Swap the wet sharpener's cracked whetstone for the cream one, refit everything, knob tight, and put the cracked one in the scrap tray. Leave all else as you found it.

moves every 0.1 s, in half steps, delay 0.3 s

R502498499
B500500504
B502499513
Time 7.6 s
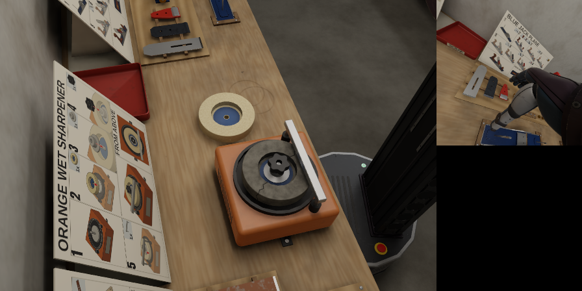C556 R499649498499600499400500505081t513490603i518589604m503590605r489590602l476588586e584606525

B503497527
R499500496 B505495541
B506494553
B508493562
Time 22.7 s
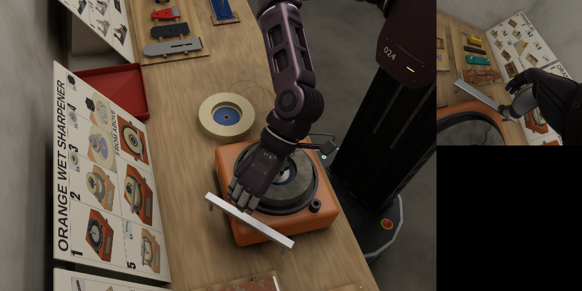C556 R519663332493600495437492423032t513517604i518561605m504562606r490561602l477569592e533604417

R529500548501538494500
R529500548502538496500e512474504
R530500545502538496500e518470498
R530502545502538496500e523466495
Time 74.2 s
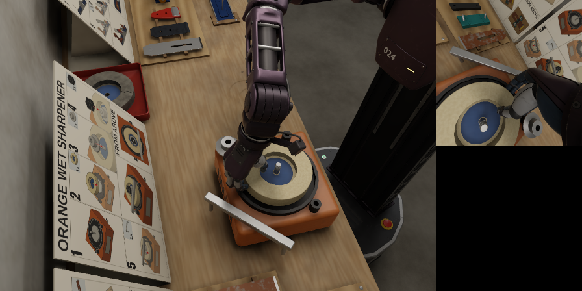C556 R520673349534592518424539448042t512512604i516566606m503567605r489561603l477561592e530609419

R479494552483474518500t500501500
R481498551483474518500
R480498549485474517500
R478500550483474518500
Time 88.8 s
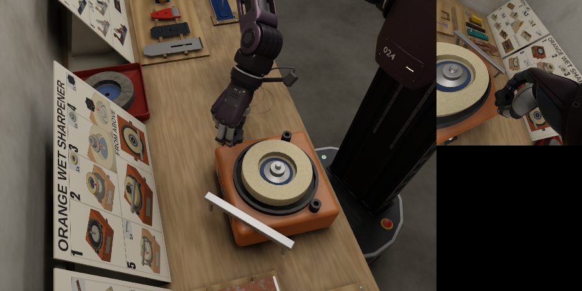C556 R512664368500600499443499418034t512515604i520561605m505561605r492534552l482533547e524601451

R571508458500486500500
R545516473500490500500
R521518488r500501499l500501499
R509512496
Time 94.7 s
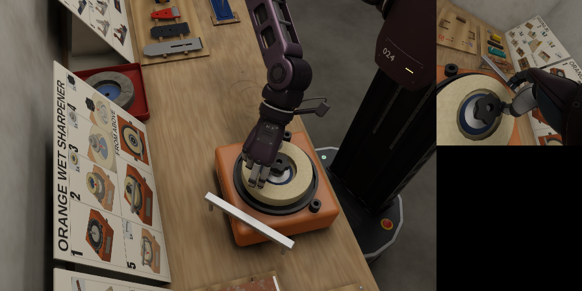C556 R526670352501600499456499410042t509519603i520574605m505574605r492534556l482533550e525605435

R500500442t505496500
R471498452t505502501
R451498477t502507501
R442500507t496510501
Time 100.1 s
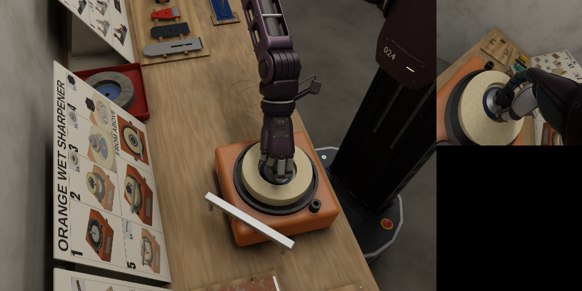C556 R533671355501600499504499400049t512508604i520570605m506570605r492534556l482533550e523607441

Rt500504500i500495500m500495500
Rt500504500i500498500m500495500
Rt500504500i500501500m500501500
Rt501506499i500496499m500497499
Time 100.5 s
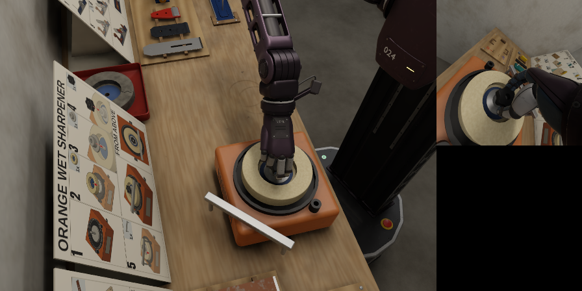C556 R533671355501600499504499400038t513514604i520564605m505564605r492534556l482533550e523607441

Rt502520496i499488498m499489497r500500498l500501498
Rt503532489i498482496m499482494l501500498
R503500501502516499500t503534487i498481495m499481493r500500497l501500498
R503500501502546499500t504536486i498480495m500481493l501500498e504490492
R503500501501570502500t504535486r500500498
R503500501501586502500r500500498l500500498
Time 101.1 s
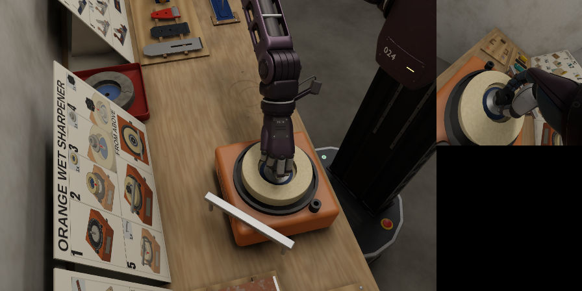C556 R533671355501600499503499400033t512517604i519562605m505563605r492534554l482533548e523607441

R502500499500596500500i498480494m499480492r500500498l500500498
R502500499498600501500
R502500499499598503500r499500498l500501498e532482429
R503500501501598502500e549464418
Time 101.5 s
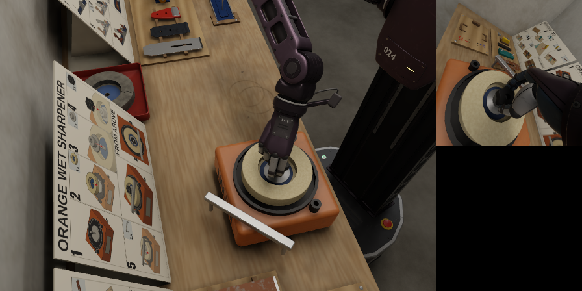C556 R533671356501600499446500416033t512517604i520562605m506563605r492534551l482533546e525604435

R503500501503598501500e569446412
R503500501500598500500t507535486r500501498l500501499e577450413
R501498502500600500500
R501498502500600500500e567488427
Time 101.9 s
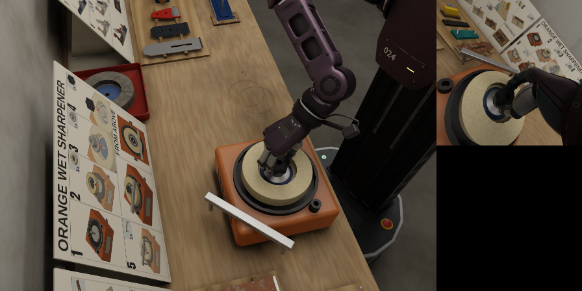C556 R534671356500600499405500469033t510517604i520561605m507563605r491534549l482534544e534598420

R501500502503592501500t511536485i498483495r500501499e575486429
R504498502501560502500
R505498504500526500500t518537486m496479492r500501499e524496482
Rt520535486m495477492
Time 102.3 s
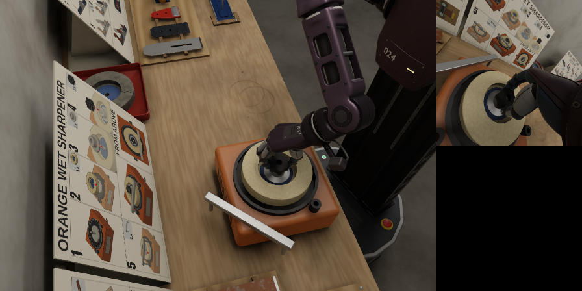C556 R534672356499600500407499536031t503517603i521559605m509563605r492535547l482535543e549593404

Rt522536485m495477491
hold
R505498504500500500500t512520496i498492498m498488497
R505496504500494500500t498500500i500499500m501500500
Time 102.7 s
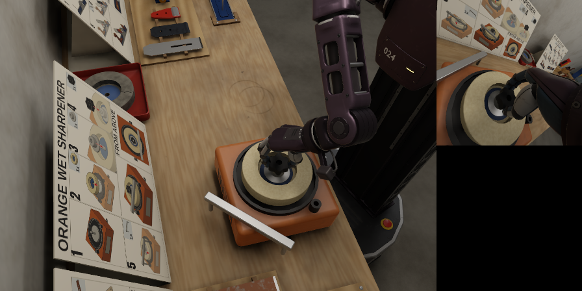C556 R535671356499600500411499546031t503517603i521559605m508564605r492536547l482535543e552593402

R505496504499490498500t499498500i500502500m501502500e486502512
R505494504499486498500t499497499i500503500m500504500
R503480501499486498500t502489499i500510500m499509499r500500501l500500501
R501456494500488500500t505487500i500516500m498514499r500498505l501498502
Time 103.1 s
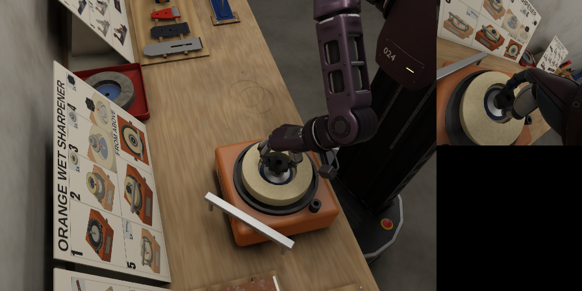C556 R535671356498600500410499543035t503516604i522560605m508565606r492536547l482535543e552592402

R496454486500480500500t507491501i499511500m498507500r500499504l500498504
R487472477500462500500t506497501i498504500m498500500r500498503l500499503e478500522
R482492469500448500500t504500501r500499504e459522522
R480502465500444500500i499499500l500500501e455532522
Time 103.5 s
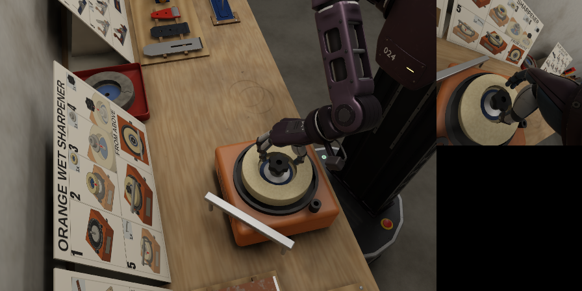C556 R534664355499600499405499532060t508504604i522575605m507578605r492534550l482533545e550589406

R479504464500442500500r500501503l500500501e470518520
R481502464500440500500t501500500r500500501l500500501e479508519
R481498464498442501500r500500501l500500501e482506519
R481498464498442501500l500500501e474516522
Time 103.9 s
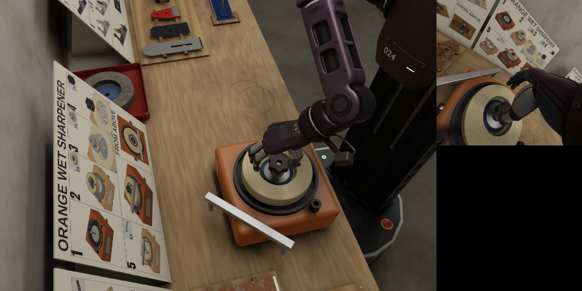C556 R530664349500600500400500500059t512504604i520575605m506575605r492533554l482533547e544592410

R481500464498442501500l501500502e465534523
R481502464500442500500e464540521
R479502464499442498500e470536517
R480500463497442499500
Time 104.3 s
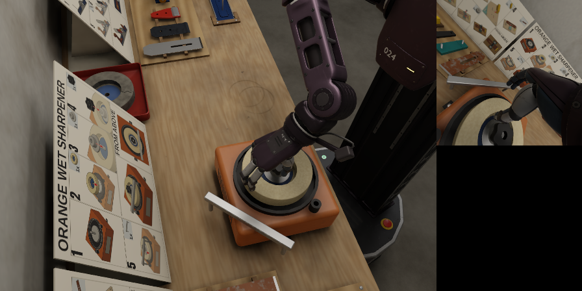C556 R525664342499600500409499460059t512504604i520575605m506575605r492533555l482533548e540595413

R481506464497442499500
R481516464498442501500
R483528470498454501500
R491540482498474501500
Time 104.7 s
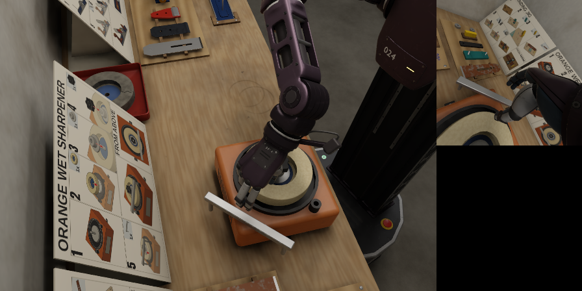C556 R520664334500600499432500426059t512504604i520575605m506575605r492533555l482533550e534602416

R500536493
R503522498500498500500
hold
hold
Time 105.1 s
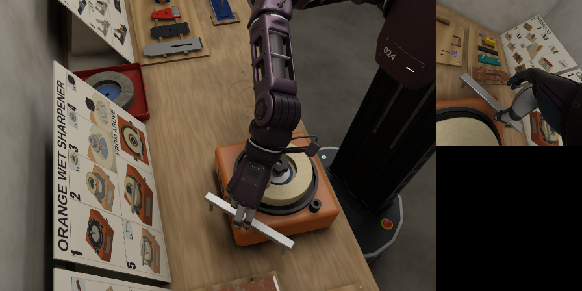C556 R517672328500600499455499411059t512504604i520575605m506575605r492533555l482533550e531613415

R503500501
hold
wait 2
Rt500499500i500502500m500501500r500500501
Rt500494501i499507501m499505501r500499512l501498505
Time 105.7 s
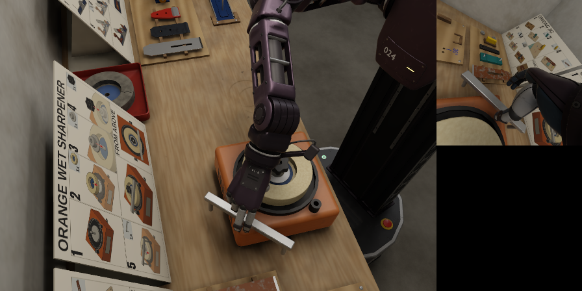C556 R517673328500600499455499411059t512504604i520575605m506575605r492533555l482533550e531613415

Rt500489500i498510500m499510501r498509533l500500522
Rt500489498i498509499m498512500r497538544l497520538
Rt501492498i499507498m498510499r497551533l492549532
Rm499505499r499541512l494552512
Rr501523500
Rr501511498l500512494
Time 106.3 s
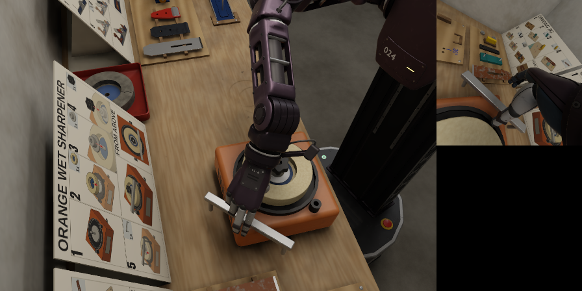C556 R517673329500600499455499411078t512494604i518585605m504584606r490543591l482534575e531613415

Rt500505501i500493501m500494500r501497499l501493503
Rt500512501i500484501m500488500r500490499l500489504
Rt499515501i500485501m500488500r500489499l500489503
Rt499513500i500487500m500488500r500489500l500488501
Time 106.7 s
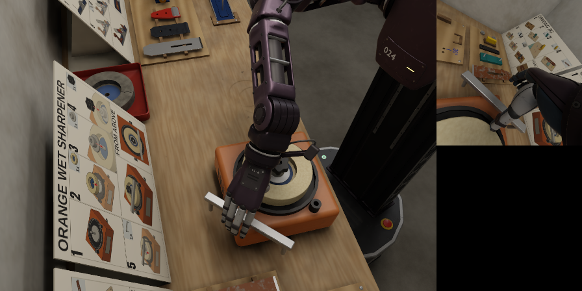C556 R517673328500600499455499411081t513489603i518589604m503589605r489588603l477584588e531613415

Rt500512500i500487500m500488500r500488500l500489500
Rt500512500i500488500m500488500r500488500l500496500
Rt500511500i500495500m500489500r500490500l500497500
Rt500503500i500497500m500495500r500495500
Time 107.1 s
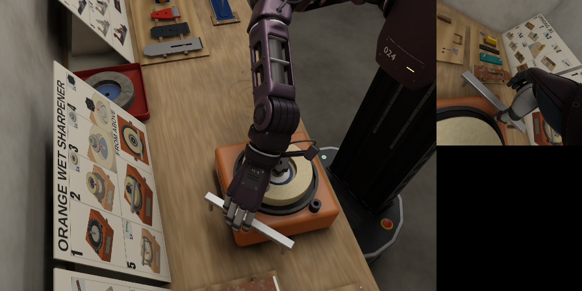C556 R517673328500600499455499411053t512506604i518570605m503573605r490573602l477568592e531613415

Rt500503500m500496500r500497500
Rt500502500i500497500m500499500
Rt501511498i500493499m500497499
Rt500504500i500498500m500499500
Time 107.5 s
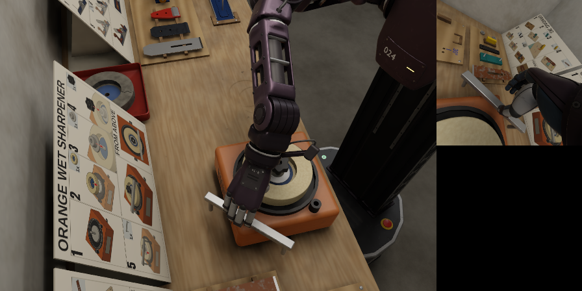C556 R517673328500600499455499411033t513516605i518561605m503562605r490562602l477563592e531613415

Rt500499500i500502500
hold
R502500499
R503512501
R503524501500504500500
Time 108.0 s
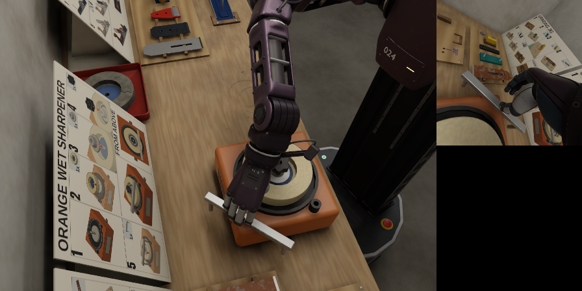C556 R517673328500600499455499411025t513521604i518558605m503560605r490561602l477563592e531613415

R503534501500506500500
R500536500500506500500
R500534500500506500500
R502526499
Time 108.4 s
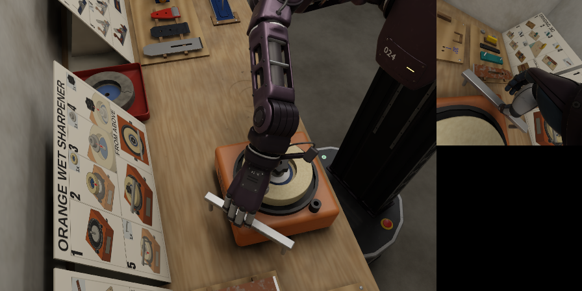C556 R517675329501600499454500411028t513519604i518560605m503560605r490561602l477563592e531615415

R504516499498502501500
R503508501
R503504501500502500500
hold
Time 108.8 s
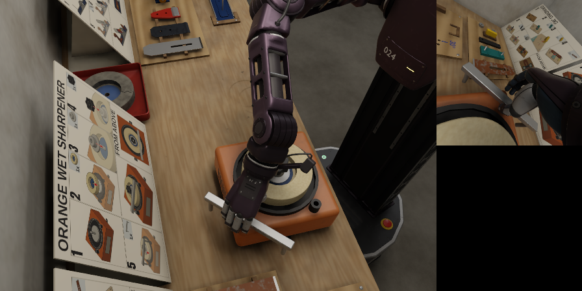C556 R517682329501600499450500413028t513519604i518560605m503560605r490561602l477563592e531618413

hold
hold
Rt501511501i500493501m500492501r500492500l500502500
hold
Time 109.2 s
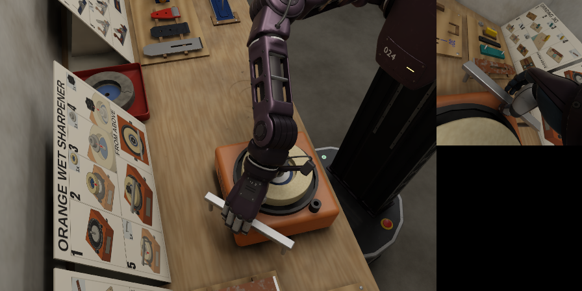C556 R517683328501600499450499414028t513519604i518560605m503560605r490561602l477563592e531619413

Rt502515499i500493500m500492501
Rt502517497i500494499m500491499
Rt502518495i499490498m500489498
Rt501517494i499489497m500490497
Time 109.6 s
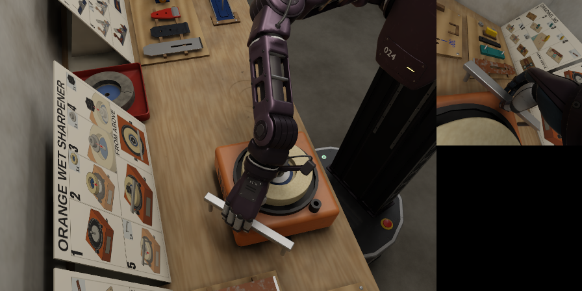C556 R517683329501600499450499414016t513526606i518554606m503554606r490554602l477564592e531619413

Rt499513495
Rt497510496
Rt497510496m501492498
Rt497512496i500491498m501493498
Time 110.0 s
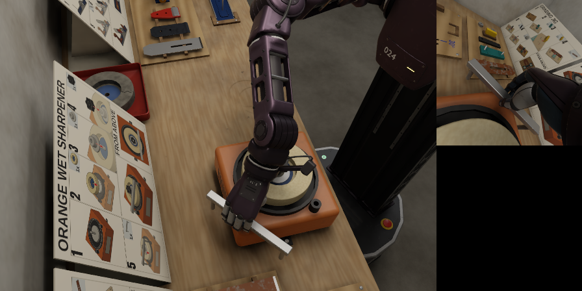C556 R517683328500600499450499414013t514527606i517553606m503551607r490553602l477564592e531619413

hold
hold
R504490502
R502476503
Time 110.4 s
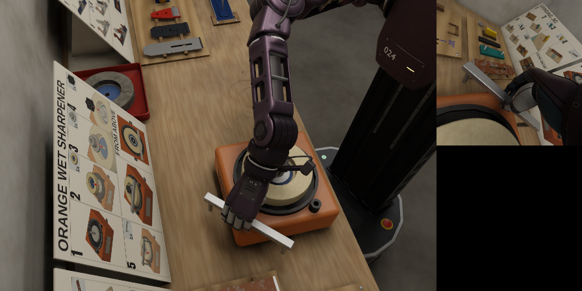C556 R517683328500600499450499414013t511524605i518550606m503550607r490553602l477564592e531619413

R501450502
R503428501t500510498
R503410501t501515496
R504406502t502519494
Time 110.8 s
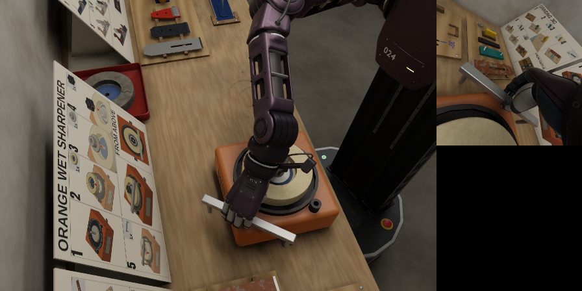C556 R517680329501600499450499414013t511525605i518550606m503551608r490553602l477564592e531617414

R511406509500508500500t503524492
R523416521500516500500t504527490e514436517
R538438535500526500500t504529489r500499500
R550464546501532502500
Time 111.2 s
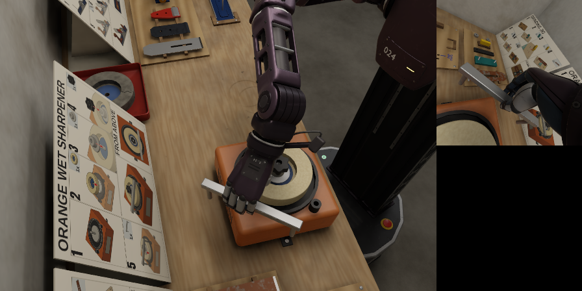C556 R517661330501600499448499415013t511525605i518551606m503551608r490553602l477565592e532607416

R555486550501536502500
R556496549500538500500
R555500547502540499500
R555500547502538499500
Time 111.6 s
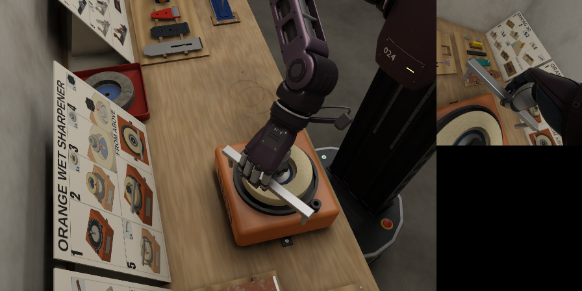C556 R525652337500600499434499425012t513530605i518555607m503554609r490554603l477565592e534596420

R552500550502538499500
R551502552500538500500e528464499
R553506551500538500500e542454491
R551514545502536499500e545460485
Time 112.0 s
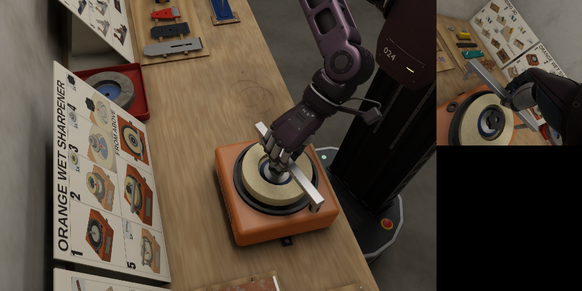C556 R536652347500600499416499446012t513530605i518555607m503554609r490554603l477565592e538588422

R538528532502526499500e530484480
R520540516503514501500
R506534506
R501522502
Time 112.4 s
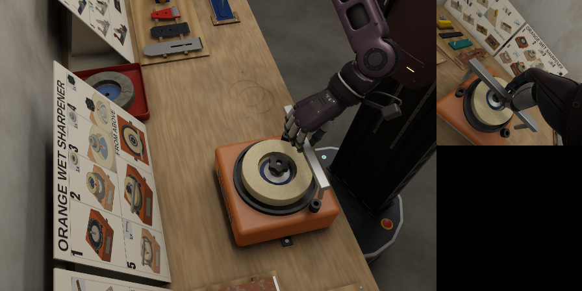C556 R547655358499600498404499470012t513530605i518556607m503554609r490554603l477565592e547580420

R503510501
R504506502
R503506501
hold
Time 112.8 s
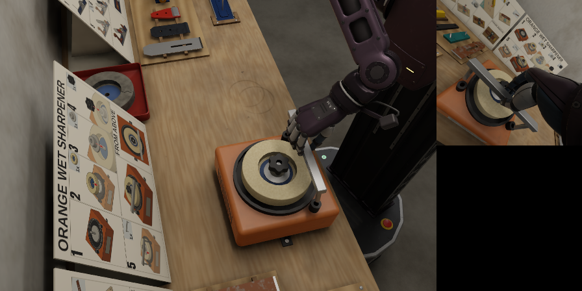C556 R547661359499600499404499472012t513530605i518556607m503554609r490554603l477565592e547582418

R502502499
hold
hold
hold
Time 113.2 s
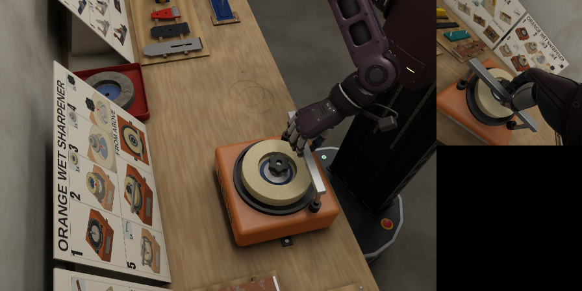C556 R547662359499600499404499472012t513530605i518556607m503554609r490554603l477565592e546582417

R504498502499498503500
R506500501498496508500
R508502502500494514500
R511502502501494516500
R511502502503494515500
R509502503502496513500e506504487
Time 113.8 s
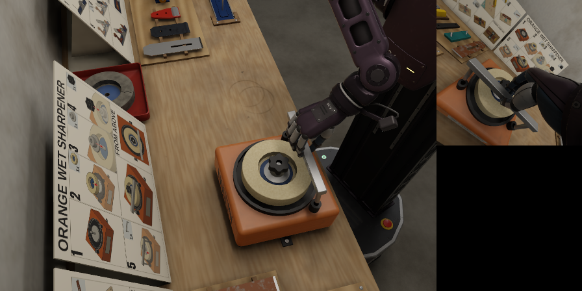C556 R547662359497600499404497471012t513530605i518556607m503554609r490554603l477565592e547582417

Re500506493
R503500501499498503500
hold
hold
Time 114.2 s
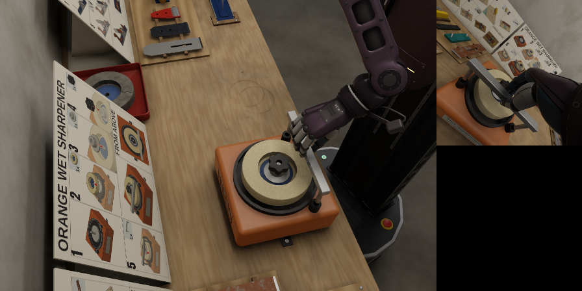C556 R549663360486599500407486467012t513530605i518556607m503554609r490554603l477565592e550582413

R503502501
R502504499499500503500e489514495
R502506499e485520495
R500506500e484518498
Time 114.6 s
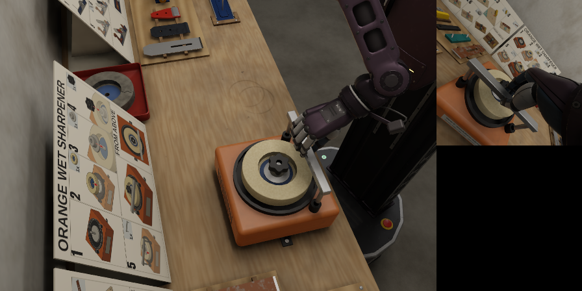C556 R549663360485599499407486466012t513530605i518556607m503554609r490554603l477565592e550582413

R501508502
R501508502
R503508501e493512497
R503506501e489516498
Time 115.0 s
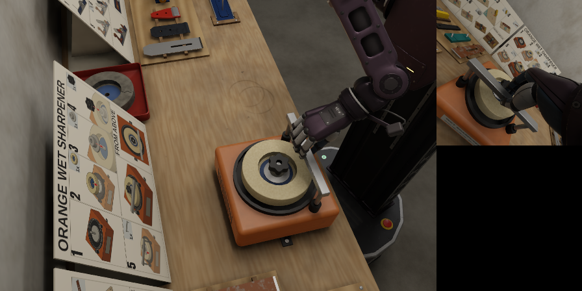C556 R548664359484599499407485466012t513530605i518556607m503554609r490554603l477565592e547585413

hold
hold
R503500501
hold
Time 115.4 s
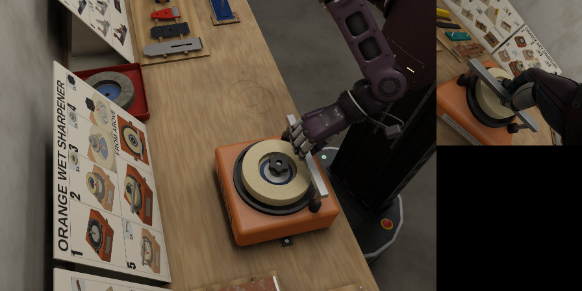C556 R548666360484599499407485466012t514530605i518556607m503554609r490554603l477565592e545588412

hold
R502506499
R503514498
R503518498
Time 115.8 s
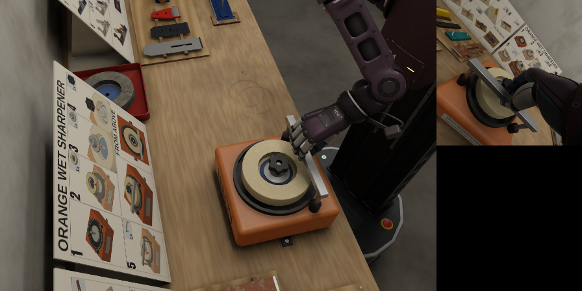C556 R548666360484599499407485466012t514530605i518556607m503554609r490554603l477565592e545588412

R503514498e493518493
R502510499e492516496
R501506502e496508498
hold
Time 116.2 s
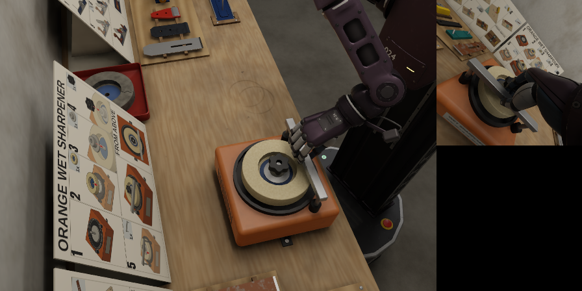C556 R549669359484599499407485466012t514530605i518556607m503554609r490554603l477565592e545590411

R503500501
hold
hold
Rt498500500i500494499m500495499r500499500
